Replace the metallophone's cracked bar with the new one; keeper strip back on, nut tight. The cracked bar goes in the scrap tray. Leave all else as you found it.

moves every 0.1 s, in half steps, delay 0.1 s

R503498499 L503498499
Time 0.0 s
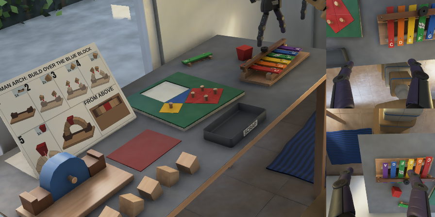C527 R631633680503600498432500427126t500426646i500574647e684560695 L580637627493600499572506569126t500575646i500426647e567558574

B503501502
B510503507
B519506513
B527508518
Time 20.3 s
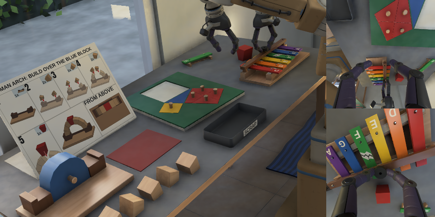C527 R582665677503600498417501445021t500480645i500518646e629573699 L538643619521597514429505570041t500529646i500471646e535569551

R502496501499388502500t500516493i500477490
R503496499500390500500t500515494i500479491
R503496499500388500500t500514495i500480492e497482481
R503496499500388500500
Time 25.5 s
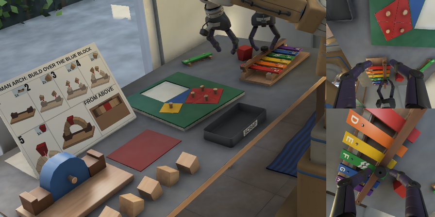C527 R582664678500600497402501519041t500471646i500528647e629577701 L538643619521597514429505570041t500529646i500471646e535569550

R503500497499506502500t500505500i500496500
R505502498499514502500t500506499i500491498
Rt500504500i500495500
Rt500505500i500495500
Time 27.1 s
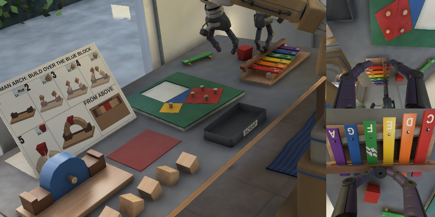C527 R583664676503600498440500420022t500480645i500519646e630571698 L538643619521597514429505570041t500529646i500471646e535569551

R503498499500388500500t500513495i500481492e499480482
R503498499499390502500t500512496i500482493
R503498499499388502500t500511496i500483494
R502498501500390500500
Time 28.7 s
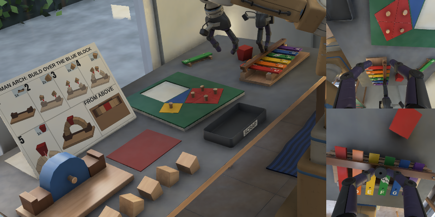C527 R586664679497600502544500590022t500480646i500519646e630565693 L538643619521597514429505570041t500529646i500471646e535569550

R503498499500390500500t500508497i500487495
R503498499500398500500t500506498i500490497
R504496500500438500500t500502499i500497499
R504494500499488502500t500499500i500501500
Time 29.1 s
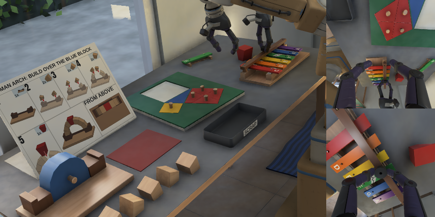C527 R584664680497600499464500593023t500480646i500520646e630564692 L538643619521597514429505570041t500529646i500471646e535569550

R504494502499542502500t500496500i500503500
R502494501500584500500t500495500i500504500
R503496499500598500500t500492500i500508500
R503498499500604500500i500506500
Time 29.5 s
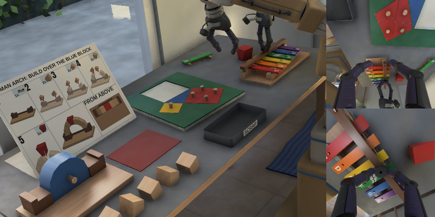C527 R585663680496600500487500599029t500477646i500523647e630564693 L538643619521597514429505570041t500529646i500471646e535569551

R503498499500600500500i500504500
R503498499500600500500
R502498501500602500500
R504498500500602500500
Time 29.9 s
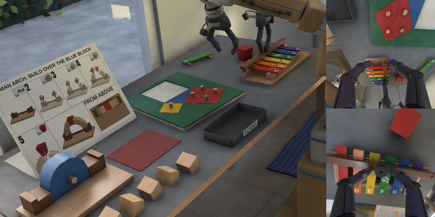C527 R586663679497600502560500580041t500471646i500529647e630569697 L538643619521597514429505570041t500529646i500471646e535569551

R504498500500602500500
R502496501500600500500
R502498501500602500500
R503498499500602500500e495516502
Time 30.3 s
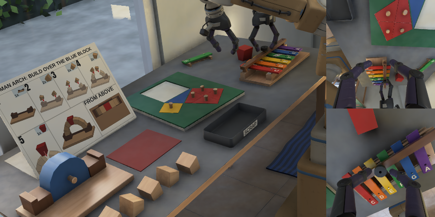C527 R587663677499600504599500515041t500471646i500529647e630574700 L538643619521597514429505570041t500529646i500471646e535569550

R502496501500600500500e497502497
R503496499500602500500
R503498499500600500500e497502497
R502500501500604500500
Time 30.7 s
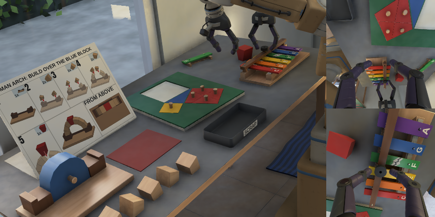C527 R586663676502600503582500442041t500471646i500529647e630576701 L538643619521597514429505570041t500529646i500471646e535569550

R504498502500602500500e497500497
R504498502500602500500
R502498501500602500500e498504499
R502498501500602500500e498504499
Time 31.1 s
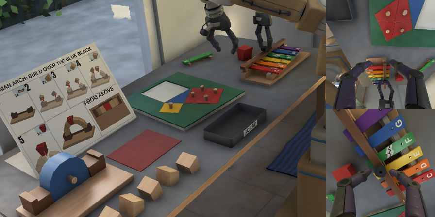C527 R584663675504600501517500402041t500471646i500529647e630576701 L538643619521597514429505570041t500529646i500471646e535569550

R503496499500602500500e499498497
R505498498500604500500
R504500500500602500500e500500500
R504500502500594500500
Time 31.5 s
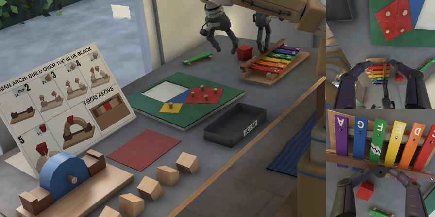C527 R583663676504600498443500418041t500471646i500529647e630576701 L538643619521597514429505570041t500529646i500471646e535569550

R502496501499560502500
Re500500500
R504498500500502500500
hold
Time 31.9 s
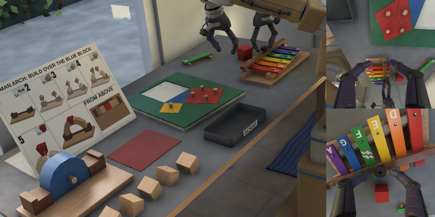C527 R582663677502600496413500451041t500471646i500529647e630576701 L538643619521597514429505570041t500529646i500471646e535569550

R503498499500502500500t500504500i500495500
R503500499500514500500
R505500498500524500500t500504500
R504498500500516500500t500504499i500493498
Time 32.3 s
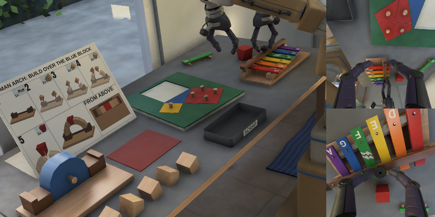C527 R582664677502600497411500455036t500473646i500526647e630576701 L538643619521597514429505570041t500529646i500471646e535569550

Rt500500501i500499499
Rt500500501i500501500
Rt500503501i500498501
Rt500502499i500498500
Rt500508497i500488497
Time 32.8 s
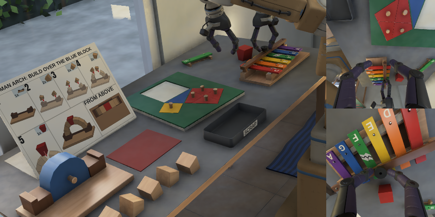C527 R582664677502600496408501462031t500476646i500523646e630577701 L538643619521597514429505570041t500529646i500471646e535569550

Rt500504499i500496499
Rt500510497i500486495
Rt500516494i500477490
R503498499500494500500t500519493i500473488
R503498499500456500500
